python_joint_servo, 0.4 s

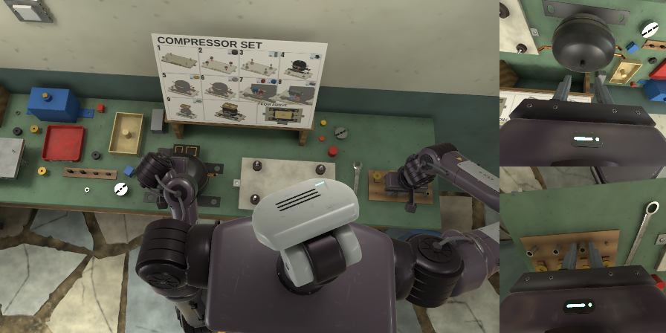R joints 56 67 -97 97 -53 -16 115, 367 -350 33, 0 1 -100, -1 100 1, 22. L joints -22 -8 10 139 43 -92 -56, 359 309 211, 41 0 -91, 0 100 0, 44. Torso joints 901. Base. Camera -20 76 1339, 32 2 -95, 6 -100 0
right.servo_j([0.983, 1.170, -1.689, 1.693, -0.927, -0.288, 2.003])
right.gripper.move(0.022)
left.servo_j([-0.389, -0.141, 0.171, 2.420, 0.753, -1.613, -0.970])
left.gripper.move(0.044)
torso.move(0.901)
base.move(0.000, 0.000, 0.000)

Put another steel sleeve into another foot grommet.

right.servo_j([0.983, 1.169, -1.688, 1.689, -0.929, -0.284, 2.002])
right.gripper.move(0.019)
